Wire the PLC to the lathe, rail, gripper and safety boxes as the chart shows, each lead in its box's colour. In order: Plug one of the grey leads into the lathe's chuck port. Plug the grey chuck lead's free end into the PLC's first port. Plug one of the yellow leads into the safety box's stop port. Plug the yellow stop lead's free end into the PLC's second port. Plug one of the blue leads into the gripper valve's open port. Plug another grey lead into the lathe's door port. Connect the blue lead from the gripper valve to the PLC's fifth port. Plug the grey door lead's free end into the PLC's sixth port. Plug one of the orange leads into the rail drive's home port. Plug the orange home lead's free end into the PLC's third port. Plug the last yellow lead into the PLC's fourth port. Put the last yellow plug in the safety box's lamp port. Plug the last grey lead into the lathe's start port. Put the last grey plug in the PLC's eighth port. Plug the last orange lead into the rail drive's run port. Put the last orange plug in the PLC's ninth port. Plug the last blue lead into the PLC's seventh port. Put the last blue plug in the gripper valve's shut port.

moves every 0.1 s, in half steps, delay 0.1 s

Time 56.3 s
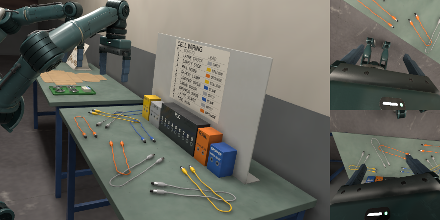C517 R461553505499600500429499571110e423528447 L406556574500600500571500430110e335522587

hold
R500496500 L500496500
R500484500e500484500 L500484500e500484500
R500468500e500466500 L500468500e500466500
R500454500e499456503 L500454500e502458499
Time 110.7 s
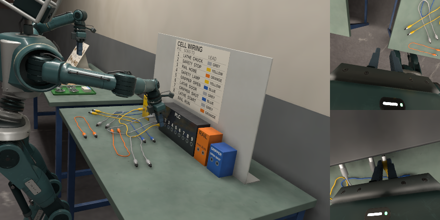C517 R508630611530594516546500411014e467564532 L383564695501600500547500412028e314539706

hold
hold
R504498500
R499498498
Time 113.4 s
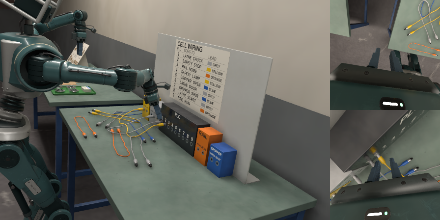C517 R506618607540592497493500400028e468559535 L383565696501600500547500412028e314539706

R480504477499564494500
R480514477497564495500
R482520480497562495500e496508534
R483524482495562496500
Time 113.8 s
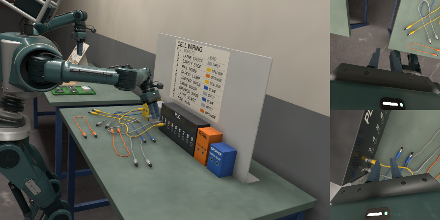C517 R501618602537590476447500415028e467560541 L383565696501600500547500412028e314539706

R484524484495562496500
R483524486496558497500
R485520490496552497500
R489516492496540497500
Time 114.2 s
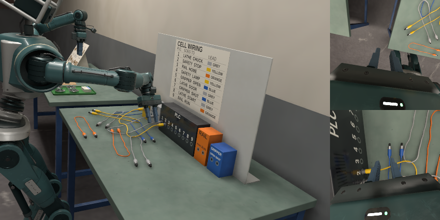C517 R498624598524588459414500449028e466563549 L383565696501600500547500412028e315539706

R493512495497528499500
R496506497
R497502499500504500500
hold
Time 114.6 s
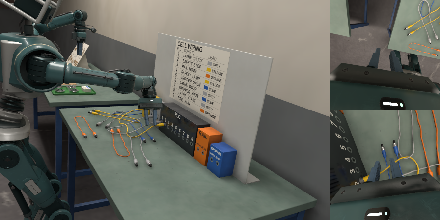C517 R496626597515586452405500469028e465566553 L383565696501600500547500412028e315539706

R500500500
hold
hold
R511502478500494500500
R520508457500490500500
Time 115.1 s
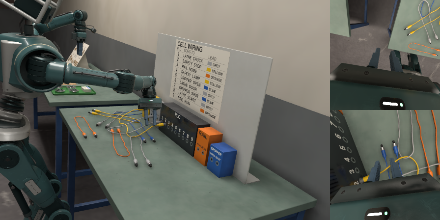C517 R496626597515587452405500469028e465566552 L383565696501600500547500412028e315539706

R520522454500490500500
R514538464500490500500
R508550482
R502552495
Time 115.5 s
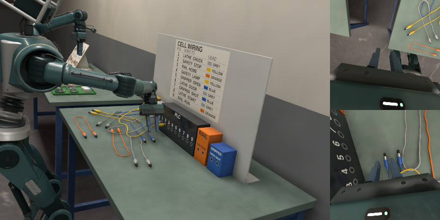C517 R500633588519587454407500462028e466567544 L383565696501600500547500412028e314539706

R500542500
R500530500
R500516500
hold
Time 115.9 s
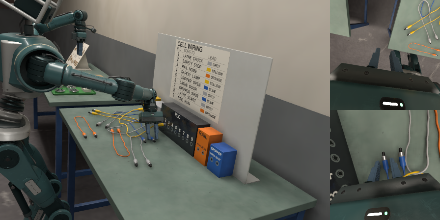C517 R500641588519587454407500462028e465572545 L383565696501600500547500412028e314539706

hold
hold
hold
R500502500500500500472
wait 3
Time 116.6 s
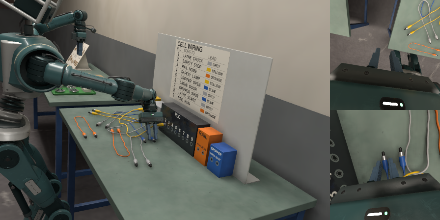C517 R500641588519586453407500462015e465572545 L383565696501600500547500412028e314539706

hold
hold
hold
hold
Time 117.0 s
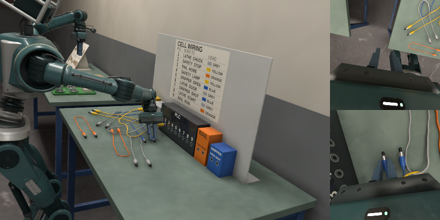C517 R500641588519586453407500462013e465572545 L383565696501600500547500412028e314539706

R500480500500498500500
R502454499500492500500
R505430497500480500500
R509418491500466500500
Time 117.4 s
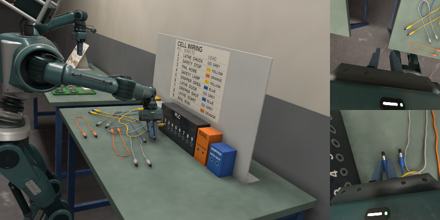C517 R500636588520586454409500459013e466570543 L383565696501600500547500412028e315539706

R517414472500458500500
R527420453500456500500
R535438435499456503500
R541458422498454501500
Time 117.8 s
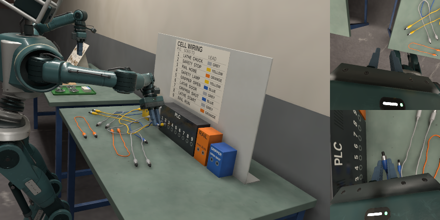C517 R504618582533586463425501434013e468559530 L383565696501600500547500412028e315539706

R544478414500454500500
R546492410500454500500
R545498413498454501500e463490401
R545502413500454500500
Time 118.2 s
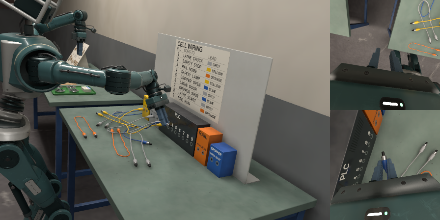C517 R513612563544587476452500412013e463556506 L383565696501600500547500412028e314539706

R544504411500454500500
R543504409500454500500
R544502414500454500500
R544506414500454500500
